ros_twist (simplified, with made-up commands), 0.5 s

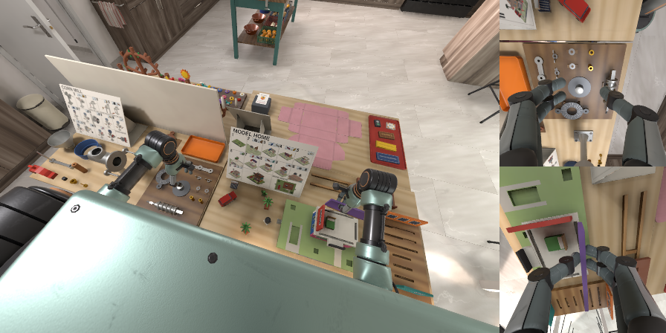R 456 -266 188, 7 0 -100, 99 -11 7, 2, tips 0 -10 145, 12 10 146, -12 10 146. L 368 396 203, 0 0 -100, -100 4 0, 50, tips 0 34 145, 12 -33 147, -12 -33 147. Base. Camera 117 22 888, 49 15 -86, 30 -96 0

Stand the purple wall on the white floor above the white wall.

right_twist: {linear: {x: 0.006, y: 0.020, z: -0.026}, angular: {x: -0.01, y: -0.02, z: 0.18}}
right_gripper: {position: 0.000}
right_thumb: {thumb_x: 0.000, thumb_y: 0.000, thumb_z: 0.000}
right_index: {index_x: 0.000, index_y: 0.000, index_z: 0.000}
right_middle: {middle_x: 0.000, middle_y: -0.002, middle_z: -0.001}
left_twist: {linear: {x: 0.000, y: 0.000, z: 0.000}, angular: {x: 0.00, y: 0.00, z: 0.00}}
left_gripper: {position: 0.051}
left_thumb: {thumb_x: 0.000, thumb_y: 0.000, thumb_z: 0.000}
left_index: {index_x: 0.000, index_y: 0.000, index_z: 0.000}
left_middle: {middle_x: 0.000, middle_y: 0.000, middle_z: 0.000}
cmd_vel: {linear: {x: 0.000, y: 0.000}, angular: {z: 0.000}}
